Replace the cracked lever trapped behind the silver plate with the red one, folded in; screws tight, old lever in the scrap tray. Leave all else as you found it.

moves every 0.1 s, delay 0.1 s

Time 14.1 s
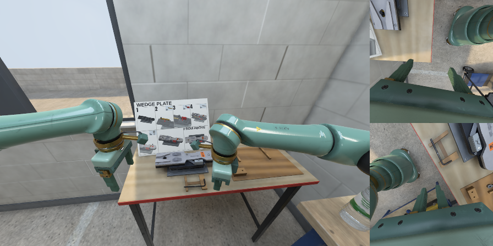C530 R523596315501600499523501597022e592538293 L446586316500600501494501400088e381533286 E504531

B527489514
B527490514
B527490514
B527489514
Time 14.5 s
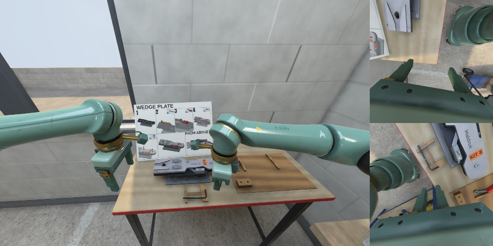C530 R523596315501600499523501597022e592538293 L446586316500600501494501400088e381533286 E504531

B526490514
B525490513
B524490513
B523491512
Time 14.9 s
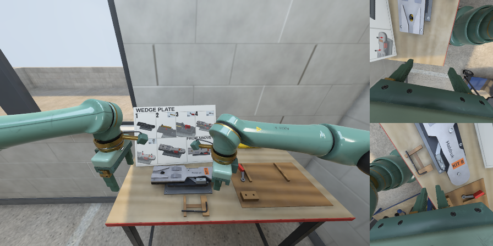C530 R523596315501600499523501597022e592538293 L446586316500600501494501400088e381533286 E504531

B522492511
B520492511
B519492510
B517493509
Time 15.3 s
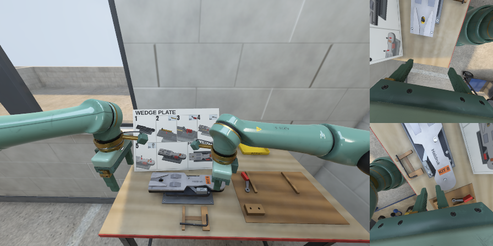C530 R523596315501600499523501597022e592538293 L446586316500600501494501400088e381533286 E504531

B516494508
B514494507
B512495507
B510496506
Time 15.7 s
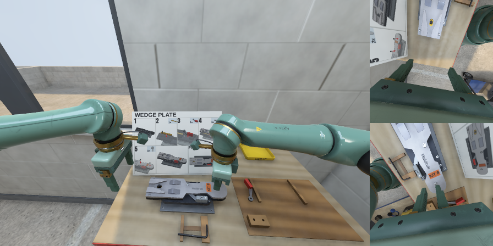C530 R523596315501600499523501597022e592538292 L446586316500600501494501400088e380533286 E504531

B508497504
B506498503
hold
B501499501
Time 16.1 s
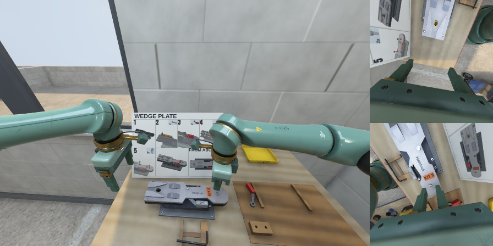C530 R523596315501600499523501597022e592538291 L446586316500600501494501400088e380533285 E504531

R500499498
hold
hold
hold
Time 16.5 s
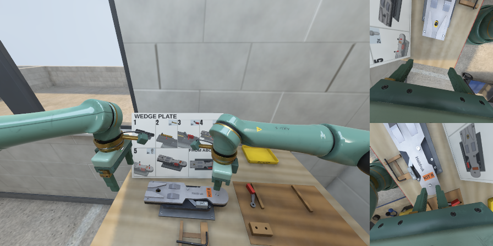C530 R523596315501600499523501597022e592538291 L446586316500600501494501400088e380533286 E504531

hold
E499501
E489516
E472543
E454569
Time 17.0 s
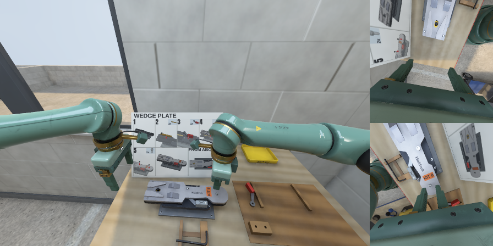C532 R521595316501600499521501598022e591538294 L444585315500600501496501400088e379533283 E503533

E447579
E456566
hold
hold
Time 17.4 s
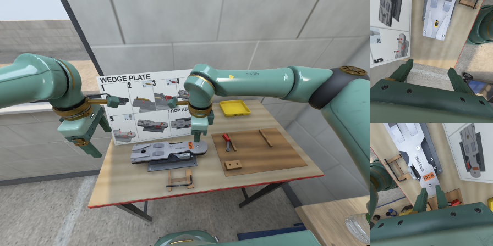C550 R503589323501600499502501600022e576532315 L428579307499600501516501401088e370527263 E491550

hold
hold
hold
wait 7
R503508498500505500500
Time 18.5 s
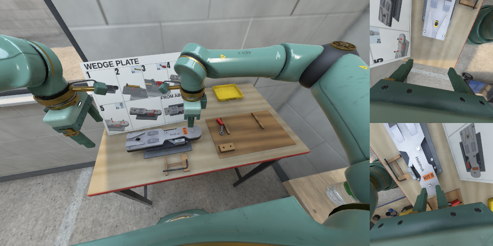C552 R501589324501600499499501600022e574531318 L426579306499600501518501402088e370526261 E490552

R505516496500509500500
R505519496501508501500
R504518497501506501500
R502515498
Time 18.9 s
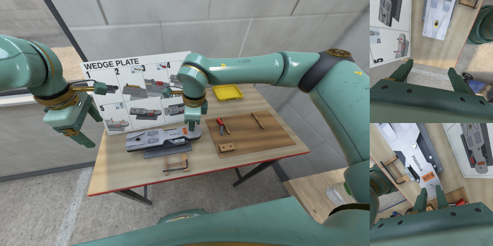C552 R503595323500600500509500600022e576537317 L426579306499600501518501402088e370526261 E490552

R501510499500501500500
R500507500
R501505500
hold
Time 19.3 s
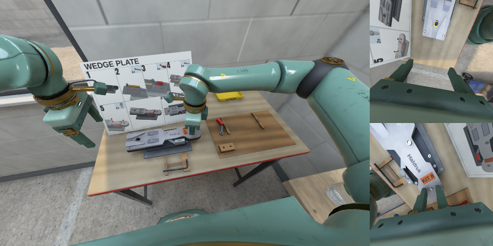C552 R503600323500600500512500599022e576539317 L426579306499600501518501402088e370526261 E490552

hold
hold
R500500500500475500478
R500500500500450500500
